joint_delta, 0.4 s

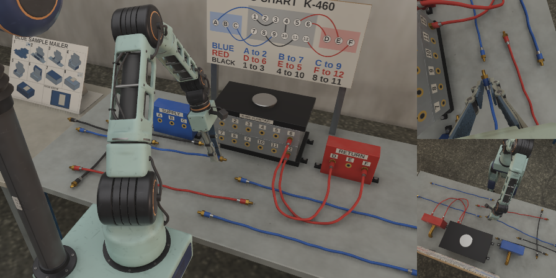R joints -22 42 -17 101 -6 40 101, 529 2 941, 1 -27 -96, -100 -4 0, 18. Torso joints 436. Base. Camera -427 -351 1782, 74 29 -61, 37 -93 0

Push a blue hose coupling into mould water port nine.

R570471553545423404279491 B500500500
